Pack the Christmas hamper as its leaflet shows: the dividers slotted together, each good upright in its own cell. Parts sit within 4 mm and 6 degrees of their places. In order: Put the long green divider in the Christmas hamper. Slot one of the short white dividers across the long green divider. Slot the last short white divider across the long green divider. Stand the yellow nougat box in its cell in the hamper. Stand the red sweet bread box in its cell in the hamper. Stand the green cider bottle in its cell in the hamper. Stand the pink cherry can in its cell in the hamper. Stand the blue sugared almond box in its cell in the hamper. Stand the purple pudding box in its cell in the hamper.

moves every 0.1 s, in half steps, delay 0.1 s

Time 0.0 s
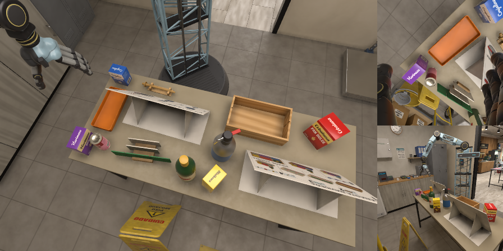C567 R372664377500600500588500547152t500408676i530590678m500590678r470590678e399505446

hold
R510500492500508500500t500503500i500497500m500497500r500497500
R525504477500522500500t500507500i500493500m500493500r500493500
R545508460500540500500t500510500i500490500m500490500r500490500
R560510446500554500500t500510499i500490499m500490499r500490499
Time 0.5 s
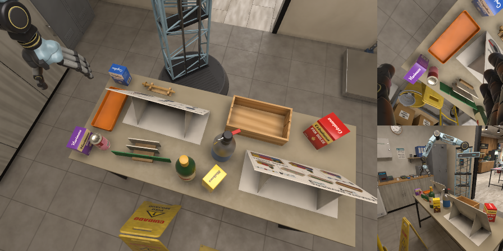C567 R375664374500600500593500538148t500413677i530584679m500584679r470584679e400504443

R570512437500564500500t500509499i500490499m500490499r500490499
R575510431500568500500t500507500i500490500m500490500r500490500
R577510431500568500500t500507500i500490500m500490500r500490500
R577510431500566500500t500507500i500490500m500490500r500490500
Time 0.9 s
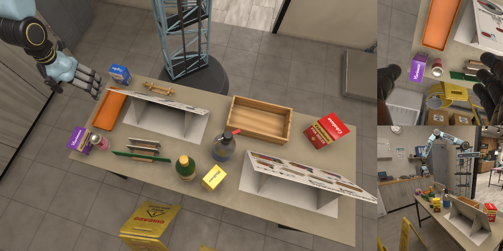C567 R391667359500600500599500485122t500424676i530569678m500569678r470569678e415504424

R576512435500566500500t500507500i500489500m500489500r500489500
R574512437502568500500t500508499i500489500m500489500r500489500
R574512437502568500500t500508499i500489500m500489500r500489500
R574512435500566502500t500509500i500489500m500489500r500489500
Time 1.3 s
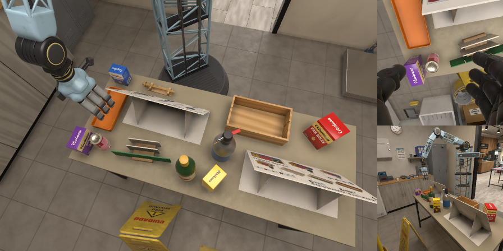C567 R405669348500600501584500445102t500432676i530558678m500558678r470558678e426505412

R576512435500566502500t500509500i500489500m500489500r500489500
R577510431500568500500t500510500i500488500m500488500r500488500
R577510431500568500500t500510500i500488500m500488500r500488500
R576510433500568500500t500510500i500488500m500488500r500488500
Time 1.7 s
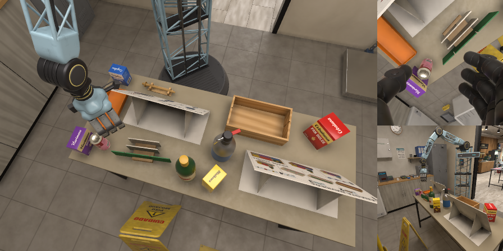C567 R421672334500600501547500412078t500442676i530544678m500544678r470544678e443509399

R574510435498566502500t500510500i500489500m500489500r500489500
R572510435498564502500t500511500i500489500m500489500r500489500
R562510444500554500500t500512500i500489500m500489500r500489500
R546506456500540500500t500512500i500488500m500488500r500488500
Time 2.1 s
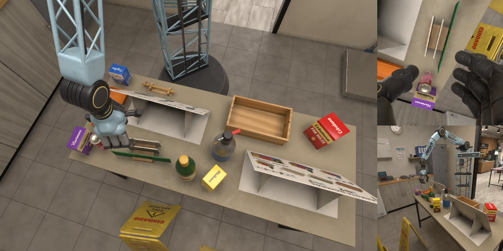C567 R436674320500600501502501400053t500454676i530530678m500530678r470530678e461515390

R525504475498524500500t500512500i500488500m500488500r500488500
R510500490498510500500t500512500i500495500m500495500r500495500
Rt500512500i500495500m500495500r500495500
Rt500512500
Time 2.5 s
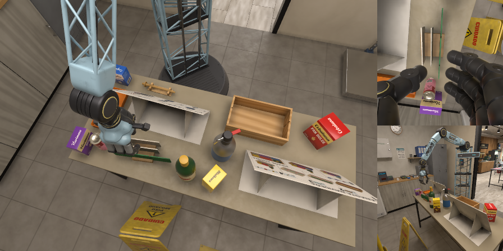C567 R441675315500600500486500401028t500468676i530519678m500519678r470519678e468518386

Rt500512500
Rt500504498i500496499m500496499r500496499
Rt500501500i500499500m500499500r500499500
R500504502t500503500
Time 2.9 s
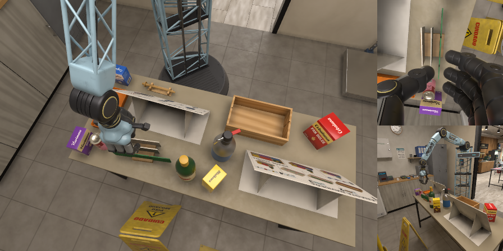C567 R441675315500600500487500401013t500478675i530515678m500515678r470515678e468518386

R500512502t500505499i500498499m500498499r500498499e498512500
R500526500t500513496i500494498m500494498r500494498e500526500
R500538500t500501500i500501500m500501500r500501500e500540500
R500548500e500548498
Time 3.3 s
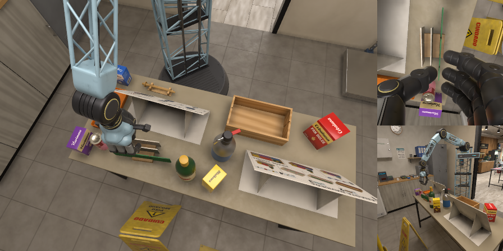C567 R441679315500600500487500401003t500485674i530512677m500512677r470512677e468521386

R500552500t500496502e498550498
R500546500e500546498
R500542500e500542500
R502538502e500540500
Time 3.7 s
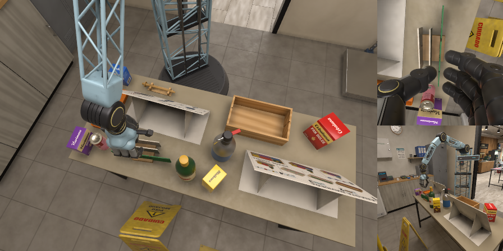C567 R440690315500600500487500401010t500482676i530516678m500516678r470516678e467533386

R502540502e500540500
R500542500e500542500
R500544500e500544500
R500542500e500544500
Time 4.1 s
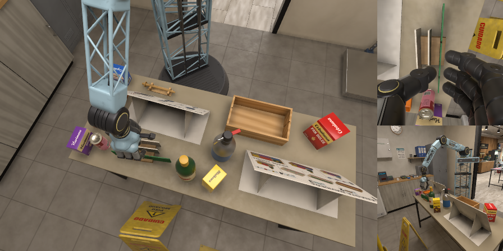C567 R441698315500600500487500401010t500482676i530516678m500516678r470516678e467539386

R500544500e500544500
R500540500e500542500
R500542500e500542500
R500540500e500540500
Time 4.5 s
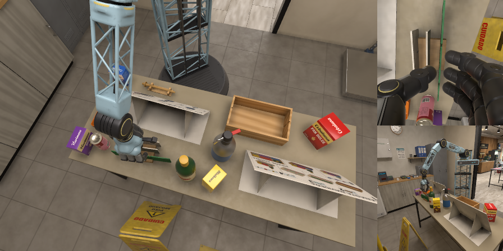C567 R441707315500600500487500401010t500482676i530516678m500516678r470516678e467549386

R500538502e500540500
R500532500e500534502
R500522500e500526504
R500510500
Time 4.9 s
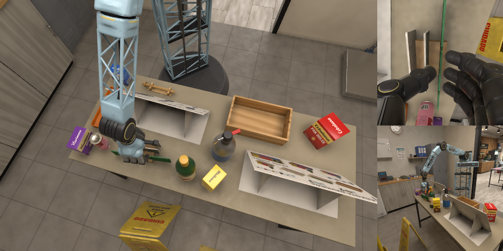C567 R441714315500600500487500401010t500482676i530516678m500516678r470516678e467557386

hold
hold
hold
hold
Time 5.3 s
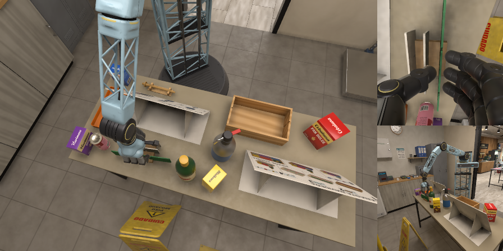C567 R441715315500600500487500401010t500482676i530516678m500516678r470516678e467558386

R486522501
R474542499
R476550501
R488542500
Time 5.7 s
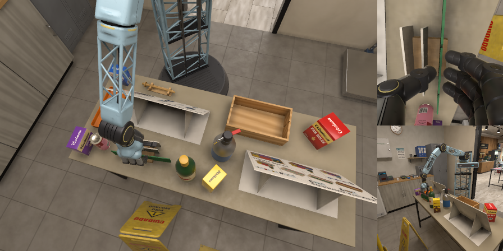C567 R437720315500600501487501401010t500482676i530516678m500516678r470516678e466562386

R498536502
R500530500
R500520500
hold
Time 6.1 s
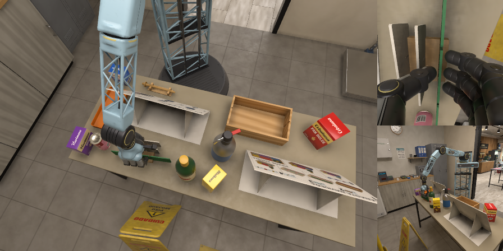C567 R437728315500600501487501401010t500482676i530516678m500516678r470516678e464569385

hold
R500500500
Rt500501500i500499500m500499500r500499500
Rt500504500i500496500m500496500r500496500
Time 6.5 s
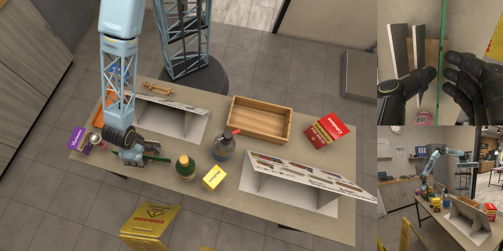C567 R436728315500600500487500401010t500482676i530516678m500516678r470516678e464570384

hold
Rt500504500i500496500m500496500r500496500
Rt500504500i500496500m500496500r500496500
Rt500504500i500496500m500496500r500496500
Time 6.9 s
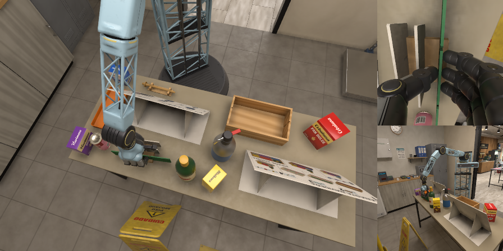C567 R436728315500600500487500401002t500486676i530511678m500511678r470511678e464570384

R500496500t500499500i500501500m500500501r500495500
R500484500t500509496i500496498m500496498r500496498
R500464502t500519491i500491496m500491496r500492496
R500436502t500526486i500486494m500487494r500489494
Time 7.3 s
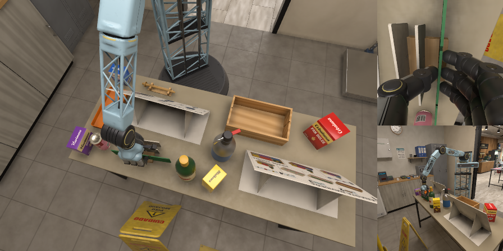C567 R436726315500600500487500401000t500487676i530511678m500510678r470509678e464569385

R500414504r500488494
R500392500i500486494m500487494r500487494
R502380500
R504370498
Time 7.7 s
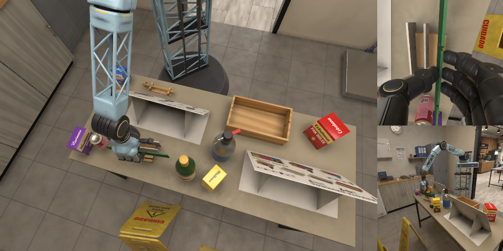C567 R436707316500600500487500401000t500489675i530510678m500510678r470509677e465555388

R508366500502498500500
R518366503502490500500
R533370513504480500500
R555382520506466500500
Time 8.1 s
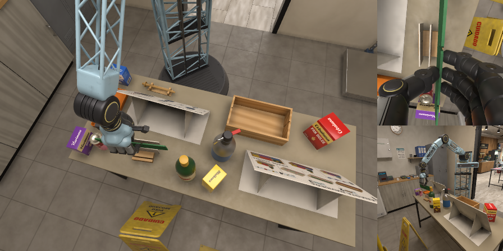C567 R439680316500600500491500400000t500489675i530510678m500510678r470509677e469535396

R575398527506454500500
R595420532506442500500
R608436538508434500500
R616454542508430502500
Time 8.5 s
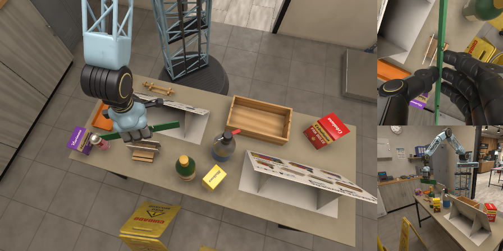C567 R455660322499600502526502404000t500489675i530510678m500510678r470509677e476518406

R618470544506430502500
R618482546506430502500
R618490546506430504500
R618498544504430504500
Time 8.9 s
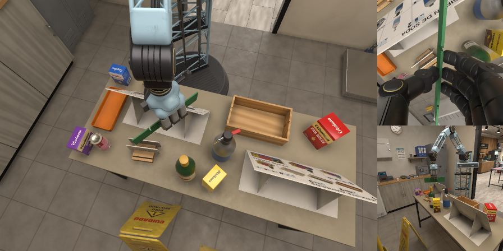C567 R479654331495600504570507429000t500489675i530510678m500510678r470509677e484507413

R618502544504432504500
R616500542504432504500
R616498542504432504500
R614498542502432504500
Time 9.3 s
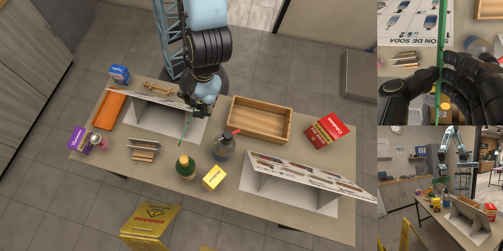C567 R503654340490599503595511471000t500489675i530510678m500510678r470509677e494502417

R614498542500432504500
R614502542500430504500
R614504544500430504500
R614510546498432504500
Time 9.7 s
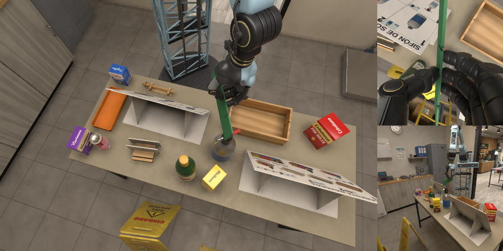C567 R527654349486599497597514521000t500489675i530510678m500510678r470509678e504499421

R614516546498432504500
R610526548498432504500
R608536546496432504500
R606550544496434502500
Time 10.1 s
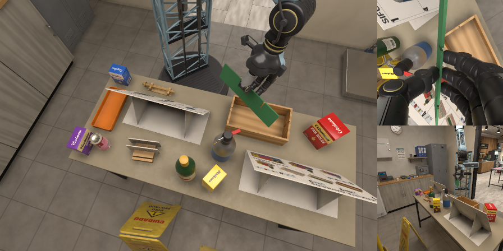C567 R550659358486598489574518564000t500489675i530510678m500510678r470509678e514499422

R602566542496436502500
R587588535496444502500
R569606525496454500500
R549620518498470498500
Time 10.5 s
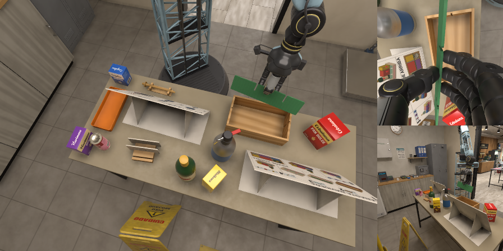C567 R570674366491598481540521589000t500489675i530510678m500510678r470509678e529505419

R528626511498482498500
R512620504498492500500e589582473
R504604500
R496576496
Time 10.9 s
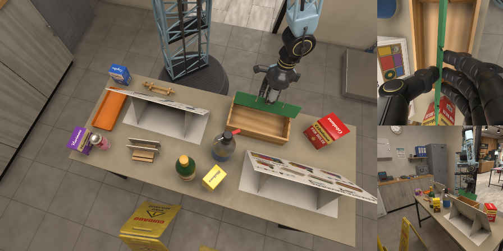C567 R576699368493598480528521594000t500489675i530510678m500510678r470509678e547522412

R496552496498500498500
R498524498
R498508500
hold
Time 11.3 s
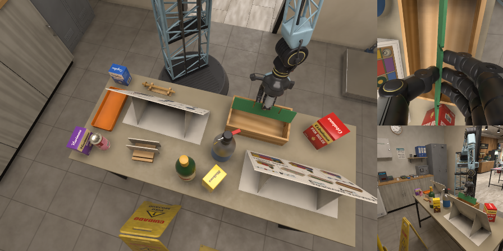C567 R576708368494598479528522593000t500489675i530510678m500510678r470509678e557531411

hold
hold
R498504504500498500500
R498508506502496500500
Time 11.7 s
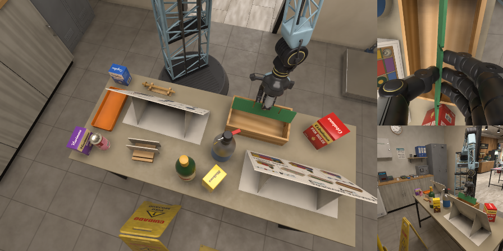C567 R576708367494598479528522593000t500489675i530510678m500510678r470509678e557531411

R500510506
R500508502
R500506504t500523488i500485493m500488495r500486493
R500504506
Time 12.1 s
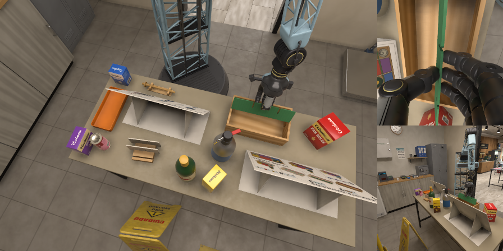C567 R576710369495598480526521594000t500489675i530510677m500510678r470509678e558532410

R500504506
R502504504
R502504506
R502504506
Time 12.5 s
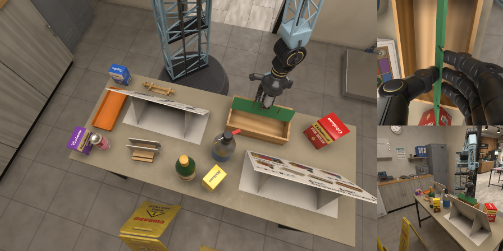C567 R576711370494598480527521594000t500489675i530510677m500510678r470510677e560532412

hold
hold
R500502500
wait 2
R500496498
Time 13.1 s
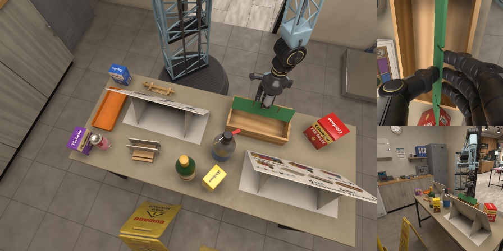C567 R576711370494598479527521594000t500489675i530510677m500510678r470510678e561533413

R498490496
R496486492
R496486488
R498490488
